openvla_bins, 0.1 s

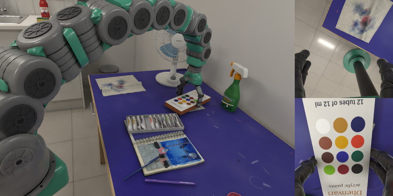R 203 5 943, -7 87 50, -64 -42 64, 96, tips 0 -59 146, 12 54 147, -12 54 147. L -301 -315 947, -7 86 50, 71 39 -59, 126, tips 0 75 145, 12 -74 147, -12 -74 147. Camera 498, 7 -86 -50

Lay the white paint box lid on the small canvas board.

128 131 130 128 128 128 163 128 128 128 128 128 128 128 128 128 128 128 128 128 128 128 255 128 128 128 128 128 128 128 128 128
